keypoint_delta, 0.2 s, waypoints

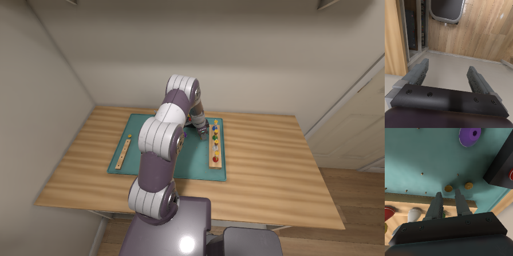R 61 750 529, 20 98 6, -28 0 96, 31. L -468 521 -132, 0 100 0, -7 0 -100, 94. Base. Head -86 52. Camera 1596, 0 79 61, 100 0 0

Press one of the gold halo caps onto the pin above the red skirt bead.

R498512501 L500500500 B500500500 E501500
